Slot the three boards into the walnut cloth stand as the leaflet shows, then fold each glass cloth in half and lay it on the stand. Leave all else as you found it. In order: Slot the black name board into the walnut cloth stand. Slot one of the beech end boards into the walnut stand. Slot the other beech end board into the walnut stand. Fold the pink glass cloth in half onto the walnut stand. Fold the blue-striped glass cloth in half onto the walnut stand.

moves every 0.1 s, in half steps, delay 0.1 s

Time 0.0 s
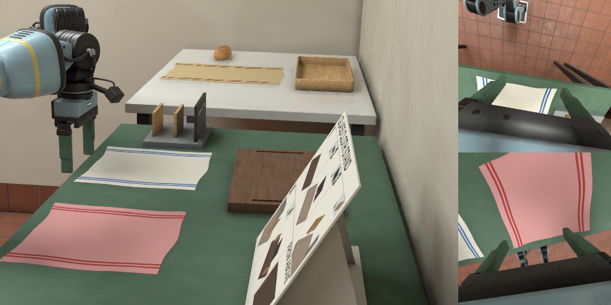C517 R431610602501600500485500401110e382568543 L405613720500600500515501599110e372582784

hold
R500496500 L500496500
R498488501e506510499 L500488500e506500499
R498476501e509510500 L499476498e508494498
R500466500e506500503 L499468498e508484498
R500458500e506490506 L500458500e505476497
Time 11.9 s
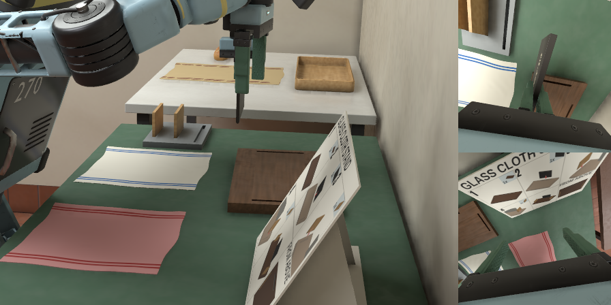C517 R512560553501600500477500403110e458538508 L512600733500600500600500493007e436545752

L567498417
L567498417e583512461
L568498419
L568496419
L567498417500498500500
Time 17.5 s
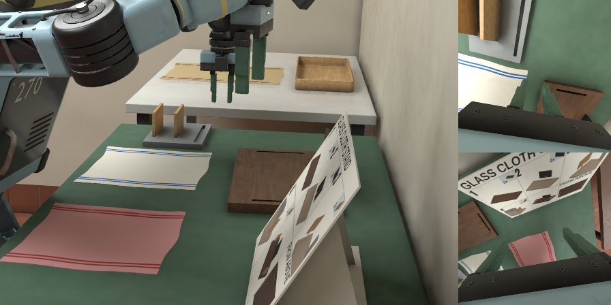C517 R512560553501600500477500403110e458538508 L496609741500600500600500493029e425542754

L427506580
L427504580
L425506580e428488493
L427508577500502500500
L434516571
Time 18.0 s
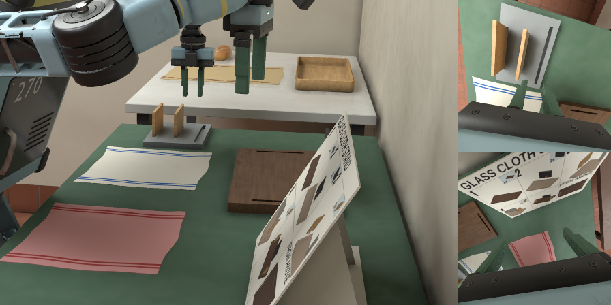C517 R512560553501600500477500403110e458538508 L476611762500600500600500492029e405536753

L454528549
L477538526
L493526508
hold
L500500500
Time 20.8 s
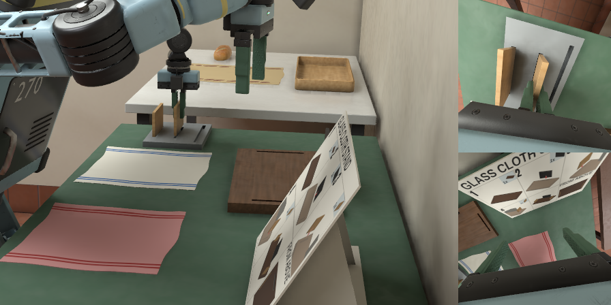C517 R512560553501600500477500403110e458538508 L467626771500600500600500491007e401538753

L523418483e492492498
L542430469
L563458456500490500500
L574486447501478502500
L570500449501468502500
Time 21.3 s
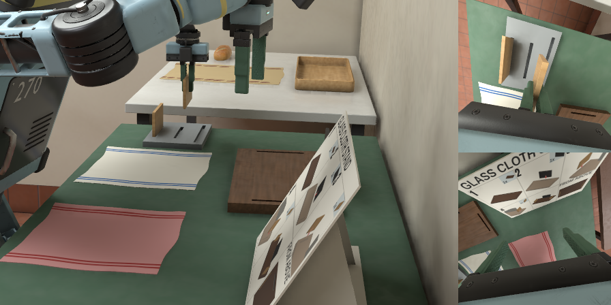C517 R512560553501600500477500403110e458538508 L476608765501600500600499494007e403536753

L560500455500464500500
L550498462497462499500
L547498464498462501500
L546500467500462500500
L546500467500462500500
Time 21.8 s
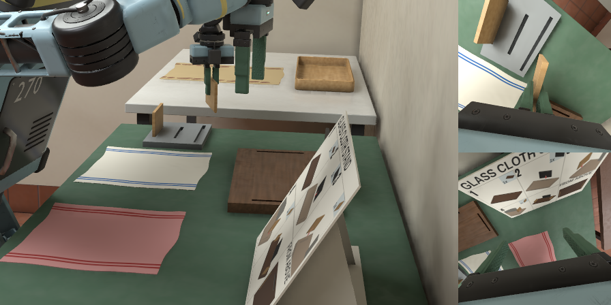C517 R512560553501600500477500403110e458538508 L492608753500600500596500526007e417538754

L546500467500462500500
L546500467500464500500
L546498467500464500500
L546498467500462500500
L548498466500462500500
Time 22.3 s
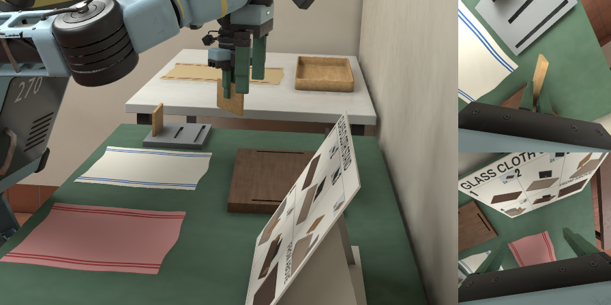C517 R512560553501600500477500403110e458538508 L504608744500600500582500558007e430542753

L546500467500462500500
L546500467500462500500
L546498467500462500500
L545498465500462500500
L545498465500464500500
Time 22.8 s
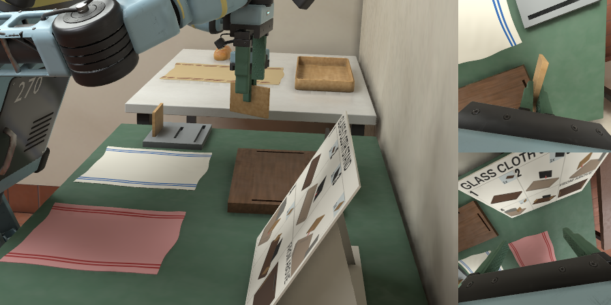C517 R512560553501600500477500403110e458538508 L517608736500600500556500583007e442547750

L546500467500464500500
L546506467500462500500
L546516467500462500500e550512474
L546528467500464500500e549510472
L540550472500470500500
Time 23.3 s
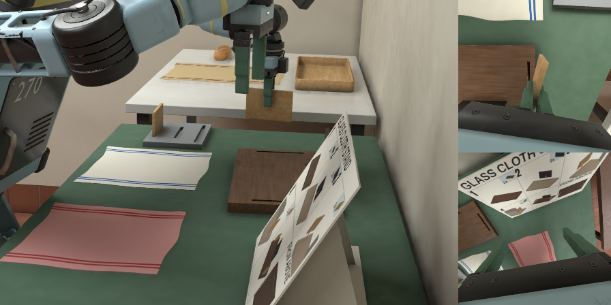C517 R512560553501600500477500403110e458538508 L529610726500600500524500597007e456551744

L529570478500476500500
L516568487500486500500
L506554494500494500500
L502530499
L500510500
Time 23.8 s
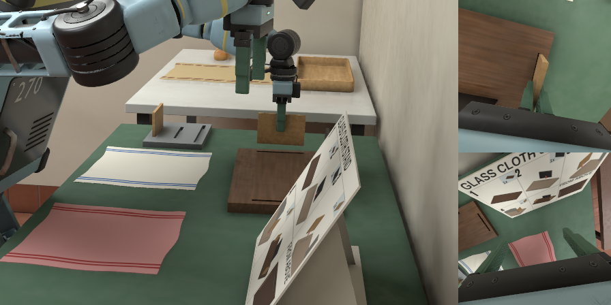C517 R512560553501600500477500403110e458538508 L536625722500600500505500600007e463557738

hold
hold
L500510500499500498500
L499518498501500497500
L499522498501500497500
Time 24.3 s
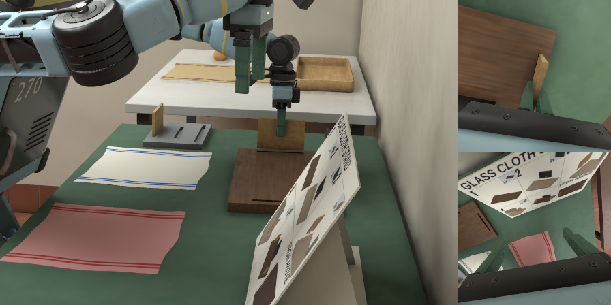C517 R512560553501600500477500403110e458538508 L536627722501600500505500600007e463557738

L500522500
L500526500
L500526500
L500518500
hold
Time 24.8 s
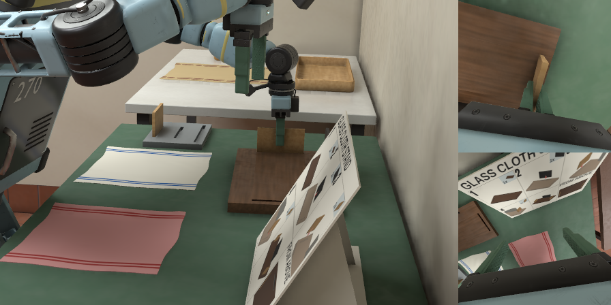C517 R512560553501600500477500403110e458538508 L536633722502600500505500600007e464559738

hold
hold
L500506500500500500523
L500496500
L500472500
L498440501
